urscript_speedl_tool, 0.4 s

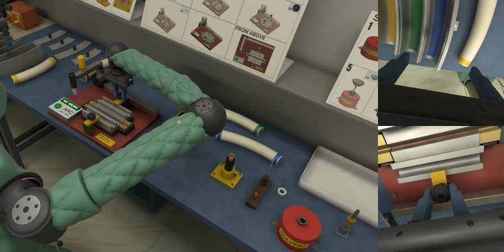R -218 891 1122, 0 100 0, -85 0 52, 31. L -787 825 1376, 0 100 0, 80 0 -61, 110. Camera 992, 6 68 73, 100 -8 0

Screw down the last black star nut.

speedl(in_tool([0.001, 0.000, 0.000, 0.00, 0.00, 2.03]), a=5) # right
rq_move(255) # right
speedl(in_tool([0.000, 0.000, 0.000, 0.00, 0.00, 0.00]), a=5) # left
rq_move(0) # left
